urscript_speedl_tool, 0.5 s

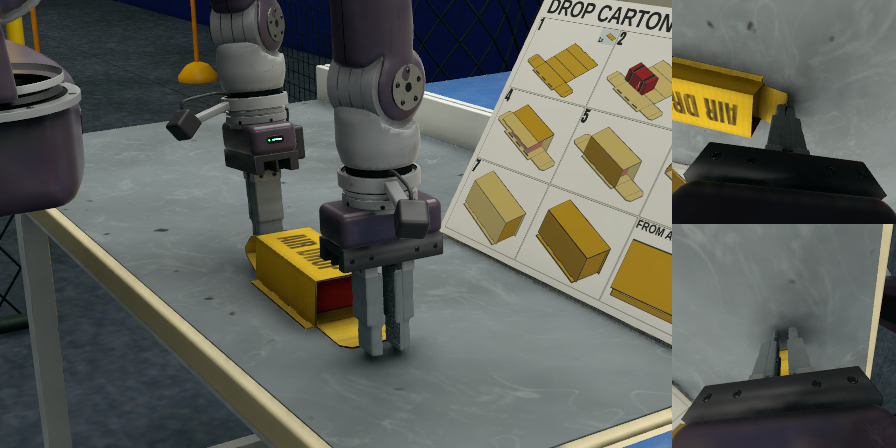R 29 397 905, 1 100 -1, -90 0 -43, 16. L -86 382 1146, 5 99 -11, -42 12 90, 1. Base. Camera 416, -1 31 95, 100 3 0

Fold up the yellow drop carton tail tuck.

speedl(in_tool([0.001, -0.002, 0.005, 0.00, 0.00, 0.00]), a=5) # right
rq_move(212) # right
speedl(in_tool([0.000, -0.004, 0.015, -0.45, 0.00, 0.00]), a=5) # left
rq_move(249) # left
set_base([0.000, 0.000, 0.000])
